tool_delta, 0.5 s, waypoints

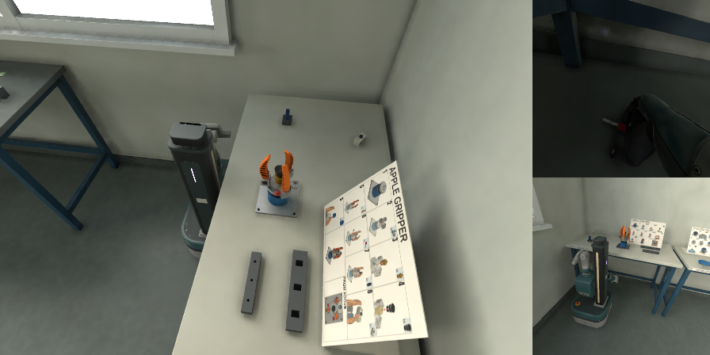R 256 1657 933, 20 91 35, 86 0 -51, 14, tips 17 27 106, 17 67 107, 7 44 75, -10 40 66, -21 39 59. Base. Camera 1653, -1 79 61, 100 1 0

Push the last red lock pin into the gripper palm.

R500500500500500500492t500505501i500493501m500500500r500500500l500500500 B500500500
